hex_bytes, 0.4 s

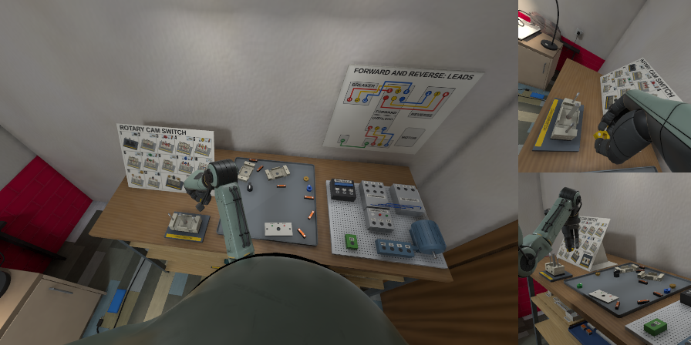R -213 694 408, 1 100 0, -84 0 55, 16, tips 20 40 147, 28 73 149, 5 76 150, -17 71 146. Base. Camera 833, 0 79 61, 100 0 0

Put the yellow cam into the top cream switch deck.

A3891C8237F47F4715FEA800800800800800800800800800800800800800800800
